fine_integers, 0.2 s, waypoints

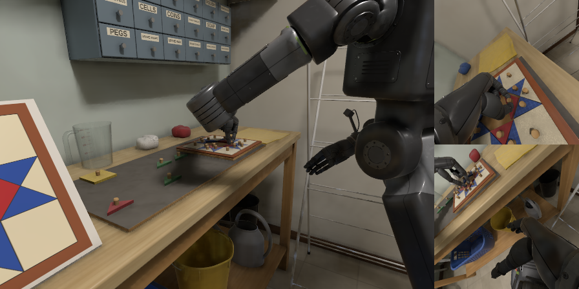R 255 -8 -9, -21 87 -45, 91 0 -42, 96, tips 15 -12 123, 21 106 124, 4 106 125, -13 107 122, -28 104 102. L 514 207 46, 0 0 -100, -57 82 0, 2, tips 15 -34 124, 16 -57 125, 6 -44 69, -10 -41 61, -21 -40 55. Base. Camera -390 665 305, 88 -39 -26, -41 -91 -1
25492,-835,-889,-16472,-12632,-5258,9600,1494,-1197,12309,2112,10565,12424,394,10619,12530,-1255,10669,12162,-2816,10436,10223,51423,20682,4595,-9435,29947,-37,181,1492,-3367,12359,1593,-5689,12536,635,-4408,6853,-967,-4128,6050,-2120,-4008,5529,0,0,0

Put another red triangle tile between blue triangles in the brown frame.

25495,-833,-888,-16471,-12631,-5259,9600,1493,-1193,12310,2112,10562,12425,393,10616,12531,-1256,10666,12164,-2816,10434,10224,51148,20406,4485,-9432,29949,-38,0,1508,-3750,12237,1618,-5370,12434,626,-4385,6873,-974,-4141,6019,-2087,-4013,5541,-2,-10,3
